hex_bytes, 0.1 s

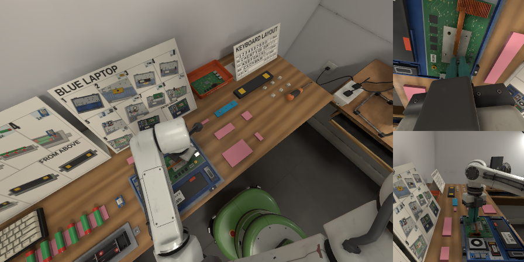R -55 527 113, 0 100 0, -84 0 55, 7. Base. Head -35 68. Camera 570, 0 93 38, 100 0 0

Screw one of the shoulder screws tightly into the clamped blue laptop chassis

8008008007FE7FDAABFF2800800800800800
